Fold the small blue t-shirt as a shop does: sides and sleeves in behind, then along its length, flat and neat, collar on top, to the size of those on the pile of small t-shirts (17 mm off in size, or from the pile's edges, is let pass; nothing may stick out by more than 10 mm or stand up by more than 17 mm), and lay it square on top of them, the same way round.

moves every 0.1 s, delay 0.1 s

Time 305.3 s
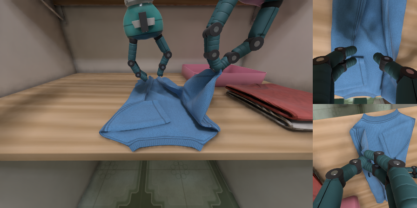C528 R526505300475597499404475509000t500496646i512507648m488503646e612452277 L493516327514598513598484511029t500524645i512478647m488477647e414447300 E502528

R507501501500499502500 L507503476496504500500
R506501500 L505503476496504500500
R505501500500500501500 L504504477496503500500
R505500501500499502500 L504504479496503500500
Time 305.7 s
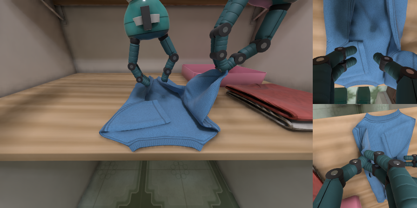C528 R529506300472596499404472508000t500496646i512507648m488503646e615452274 L496517316514599507599485506029t500524645i512478647m488477647e415448300 E502528

R505501501 L504504481497503500500
R505501501500500501500 L504504482498503501500
R504501500500500501500 L503503484498503501500
R503500500 L503503486498502500500
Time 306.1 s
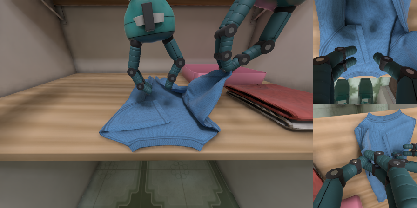C528 R531506300470595499405470507000t500496646i512507648m488503646e617453272 L498519307514599502599486503029t500524645i512478647m488477647e416449301 E502528

R502500500501500501500 L502502491498501500500
hold
R500500500500500500500
hold
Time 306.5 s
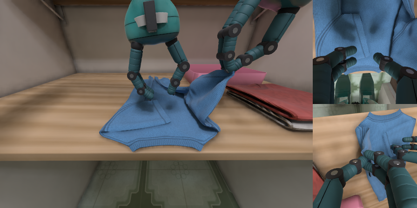C528 R532506300469595500405469507000t500496646i512507648m488503646e618453270 L499520303514599500599486501029t500524645i512478647m488477647e417449301 E502528

hold
hold
hold
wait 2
R499500500500500499500 L499503499500500501500t500502500i500498500m500498500
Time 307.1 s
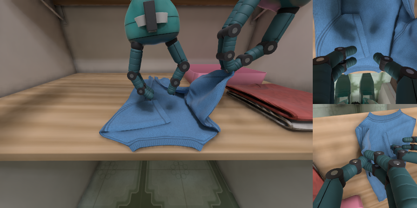C528 R531506300469595499405469507000t500496646i512507648m488503646e618453270 L499520303514599500599486501029t500524645i512478647m488477647e417449301 E502528

R498500500500500498500 L497505498500500502500
R497500501500500497500 L497507498500500503500
R497500500500500496500 L497508498500500504500
R497500500500500496500 L498508498500500504500
